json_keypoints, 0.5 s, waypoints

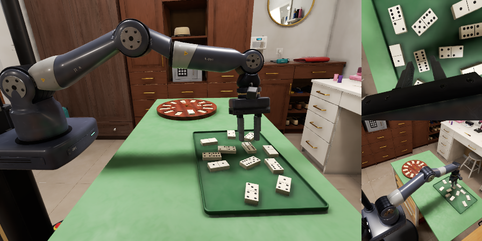R 742 -7 48, 3 -23 -97, -99 -15 0, 37. Base. Camera 583 -564 316, -9 93 -35, 100 8 -4
{"arm": {"points": [738.4, 20.3, 164.8, 770.6, -3.0, 48.0, 714.2, -11.6, 48.1]}, "base": [0.0, 0.0, 0.000]}

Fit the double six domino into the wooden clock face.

{"arm": {"points": [741.0, 20.4, 139.9, 773.5, -3.7, 23.3, 717.1, -12.3, 23.4]}, "base": [0.0, -0.1, 0.000]}
